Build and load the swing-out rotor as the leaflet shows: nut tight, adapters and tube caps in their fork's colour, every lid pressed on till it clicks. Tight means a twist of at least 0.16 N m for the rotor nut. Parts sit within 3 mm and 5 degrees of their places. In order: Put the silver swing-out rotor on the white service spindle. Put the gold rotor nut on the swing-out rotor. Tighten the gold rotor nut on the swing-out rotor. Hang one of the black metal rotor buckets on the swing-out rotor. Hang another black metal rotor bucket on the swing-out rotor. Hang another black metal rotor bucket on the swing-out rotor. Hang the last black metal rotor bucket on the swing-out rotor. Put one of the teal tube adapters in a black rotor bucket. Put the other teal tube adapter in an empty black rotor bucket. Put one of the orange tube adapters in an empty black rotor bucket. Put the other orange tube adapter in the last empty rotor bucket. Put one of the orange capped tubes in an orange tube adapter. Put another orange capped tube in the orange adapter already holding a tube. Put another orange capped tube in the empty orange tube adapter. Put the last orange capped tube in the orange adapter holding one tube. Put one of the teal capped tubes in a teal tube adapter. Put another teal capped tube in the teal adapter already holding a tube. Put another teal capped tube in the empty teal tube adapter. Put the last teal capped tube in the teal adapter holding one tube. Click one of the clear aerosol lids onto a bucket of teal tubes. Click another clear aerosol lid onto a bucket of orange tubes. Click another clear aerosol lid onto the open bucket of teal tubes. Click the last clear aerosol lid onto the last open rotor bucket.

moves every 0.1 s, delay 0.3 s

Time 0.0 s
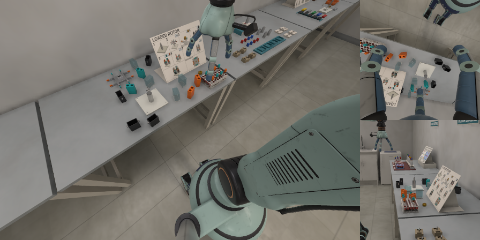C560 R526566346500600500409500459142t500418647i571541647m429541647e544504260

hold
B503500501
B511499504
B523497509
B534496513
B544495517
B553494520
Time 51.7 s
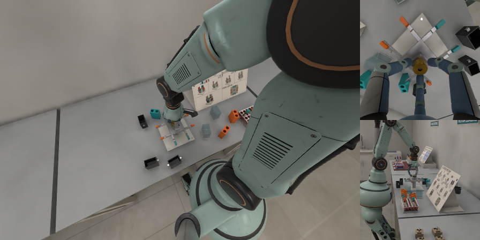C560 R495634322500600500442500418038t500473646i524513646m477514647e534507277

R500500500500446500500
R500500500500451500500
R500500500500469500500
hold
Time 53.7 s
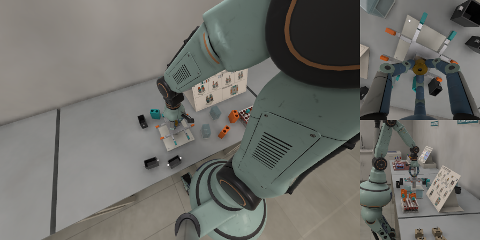C560 R495634322500600500401500484025t500479646i519510646m482510646e534508277

R500500500500554500500
R500499500500553500500
R499499500500553500500
R499500500500552500500
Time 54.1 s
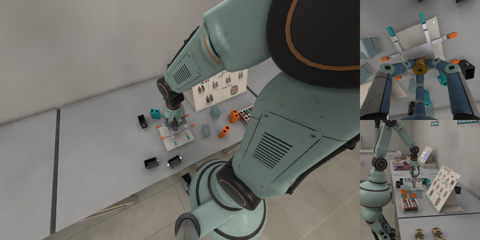C560 R495634322500600500414500552025t500480646i519510646m482510646e534507277

R500500500500552500500
R500499500500554500500
R499499500500553500500
R500500500500552500500
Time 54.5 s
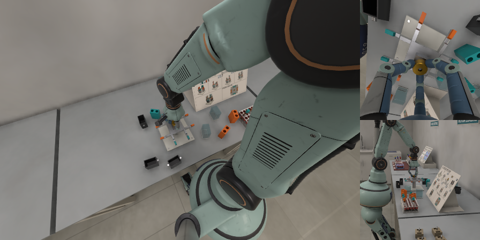C560 R495634322500600500488500599025t500480646i519510646m482510646e534508277

R500500501500553500500
R500499501500554500500
R500499500500553500500
R500500500500554500500
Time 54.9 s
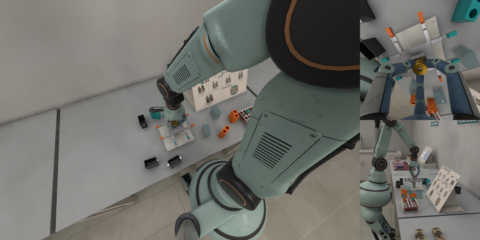C560 R495634322500600500564500577025t500479646i518510646m482510646e534508277

R500500501500552499500
R500499501500551499500m516486489
R500500500500487500500i479495490m515483489
R501500499500464501500i478499490m514480489
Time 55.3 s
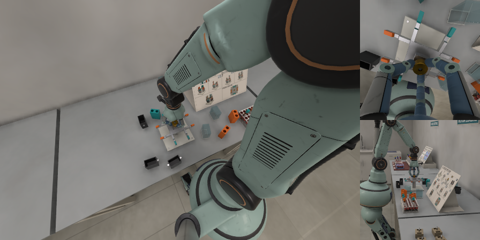C560 R495634322500600500600500509026t500479646i521507646m485513646e534508277

R501500499
Ri483494492m518484489
hold
R501500498500501500500
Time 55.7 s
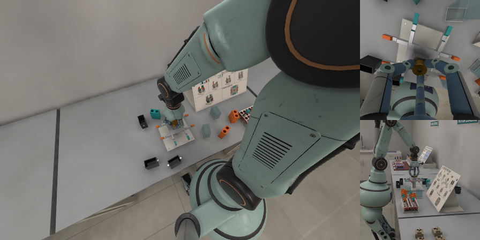C560 R495634322499600500598501520025t500480646i517509645m481512646e534508277

R501500497500505500500
R501500497500508500500
R501500498500509499500i482496491m518482488
R501500498500508499500
hold
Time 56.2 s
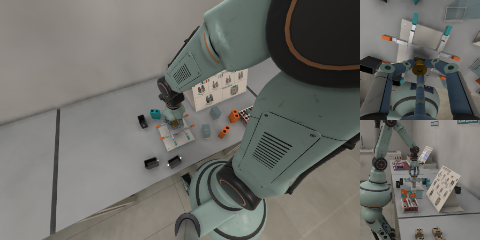C560 R495634322499600500599501516025t500480646i518508645m481512646e534507277

R501500498499502500500i481498491m518480487
hold
hold
R501500498500504500500i480499491m518482488
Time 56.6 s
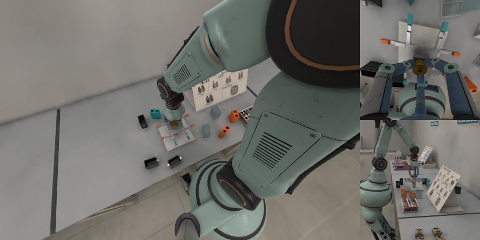C560 R495634322500600500600500508026t500480646i519507645m482512646e534508277

R501500498500508500500
R501500498500510500500
R501500498500509500500
R500500499500506500500
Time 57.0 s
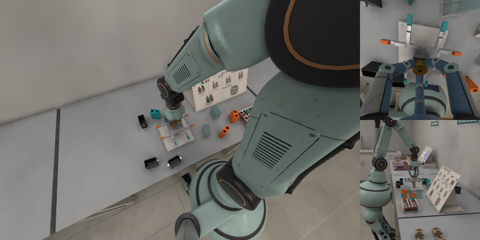C560 R495634322500600500600500505025t500480646i519508645m481510646e534508277

hold
hold
R500500500500500500500
hold
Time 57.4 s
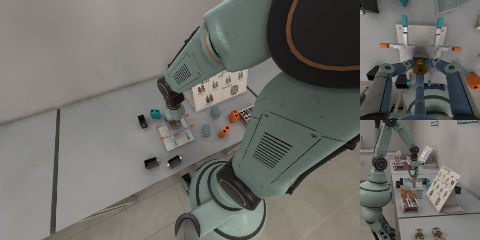C560 R495634322499600500600501494025t500480646i519510645m482510646e534507277

hold
hold
hold
R500499500t500514494i482496493m515488491
